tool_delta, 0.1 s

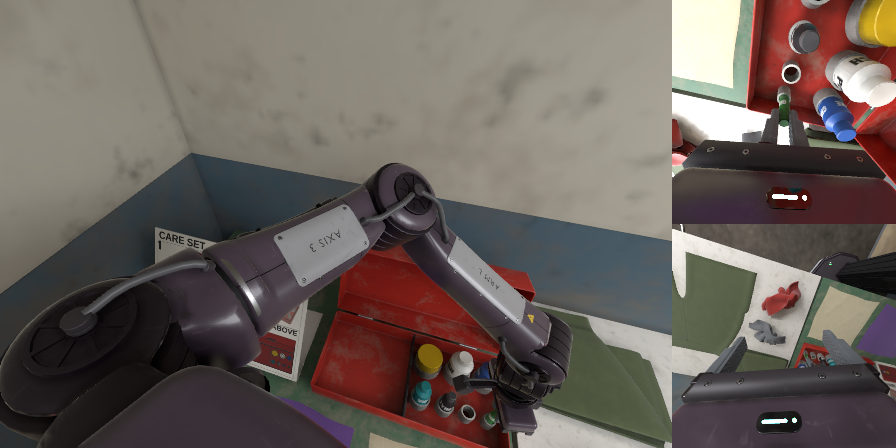R 437 360 -128, 0 100 0, -100 0 -4, 110. L 328 683 176, 17 98 -3, 14 0 99, 13. Base. Head 43 43. Camera 771, 0 68 73, 100 0 0

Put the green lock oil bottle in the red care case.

R500500500500500500500 L501499506500500500496 B500500500 E500501
